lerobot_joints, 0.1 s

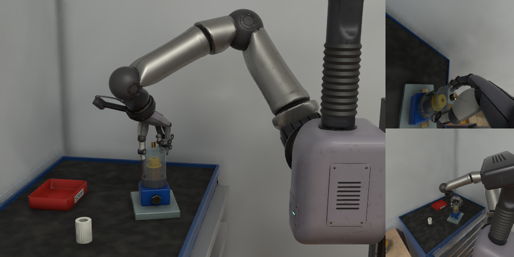R joints 155 26 23 103 -50 -101 159, 402 -239 131, 0 0 -100, -62 -79 0, 58, tips 12 4 105, 20 76 106, 5 74 105, -8 34 55. Torso joints 772. Base. Camera 331 1065 532, -1 -97 -25, -100 1 0
{"j1.pos": 155.1, "j2.pos": 26.5, "j3.pos": 23.2, "j4.pos": 103.2, "j5.pos": -49.9, "j6.pos": -100.6, "j7.pos": 159.1, "grip.pos": 72, "thumb_x.pos": 12.3, "thumb_y.pos": 4.4, "thumb_z.pos": 104.7, "index_x.pos": 19.7, "index_y.pos": 75.8, "index_z.pos": 105.5, "middle_x.pos": 5.5, "middle_y.pos": 74.3, "middle_z.pos": 105.1, "ring_x.pos": -8.4, "ring_y.pos": 33.9, "ring_z.pos": 55.3, "t1.pos": 771.9, "forward.pos": 0.0, "left.pos": 0.0, "turn_left.pos": 0.0}

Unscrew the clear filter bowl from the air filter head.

{"j1.pos": 155.7, "j2.pos": 23.2, "j3.pos": 19.7, "j4.pos": 101.7, "j5.pos": -45.6, "j6.pos": -99.0, "j7.pos": 159.6, "grip.pos": 67, "thumb_x.pos": 12.3, "thumb_y.pos": 3.6, "thumb_z.pos": 104.7, "index_x.pos": 19.7, "index_y.pos": 72.1, "index_z.pos": 105.5, "middle_x.pos": 5.5, "middle_y.pos": 69.1, "middle_z.pos": 105.0, "ring_x.pos": -8.4, "ring_y.pos": 33.7, "ring_z.pos": 55.4, "t1.pos": 772.8, "forward.pos": 0.0, "left.pos": 0.0, "turn_left.pos": 0.0}
